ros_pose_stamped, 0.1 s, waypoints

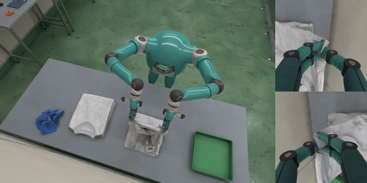R 674 -118 288, 57 1 -82, -82 0 -57, 0, tips 0 -10 146, 12 3 147, -12 5 147. L 682 97 288, 57 -1 -82, 82 0 57, 0, tips 0 7 146, 12 -6 148, -12 -4 147. Base. Camera 963 -2 1218, -45 -13 -88, -28 96 1
right_pose: {position: {x: 0.6744, y: -0.1177, z: 0.2882}, orientation: {x: -0.678, y: 0.672, z: -0.207, w: 0.214}}
right_gripper: {position: 0.0000}
right_thumb: {thumb_x: 0.0000, thumb_y: -0.0097, thumb_z: 0.1457}
right_index: {index_x: 0.0115, index_y: 0.0033, index_z: 0.1469}
right_middle: {middle_x: -0.0115, middle_y: 0.0051, middle_z: 0.1466}
left_pose: {position: {x: 0.6823, y: 0.0972, z: 0.2878}, orientation: {x: 0.676, y: 0.673, z: 0.207, w: 0.214}}
left_gripper: {position: 0.0000}
left_thumb: {thumb_x: 0.0000, thumb_y: 0.0073, thumb_z: 0.1461}
left_index: {index_x: 0.0115, index_y: -0.0059, index_z: 0.1477}
left_middle: {middle_x: -0.0115, middle_y: -0.0042, middle_z: 0.1468}
base: {forward: 0.0000, left: 0.0000, turn_left: 0.000}

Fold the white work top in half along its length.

right_pose: {position: {x: 0.6819, y: -0.1213, z: 0.2734}, orientation: {x: -0.676, y: 0.674, z: -0.210, w: 0.213}}
right_thumb: {thumb_x: 0.0000, thumb_y: 0.0126, thumb_z: 0.1337}
right_index: {index_x: 0.0115, index_y: -0.0139, index_z: 0.1380}
right_middle: {middle_x: -0.0115, middle_y: -0.0117, middle_z: 0.1385}
left_pose: {position: {x: 0.6901, y: 0.0995, z: 0.2727}, orientation: {x: 0.674, y: 0.676, z: 0.211, w: 0.211}}
left_thumb: {thumb_x: 0.0000, thumb_y: -0.0165, thumb_z: 0.1326}
left_index: {index_x: 0.0115, index_y: 0.0143, index_z: 0.1370}
left_middle: {middle_x: -0.0115, middle_y: 0.0139, middle_z: 0.1373}
base: {forward: 0.0001, left: 0.0000, turn_left: 0.000}
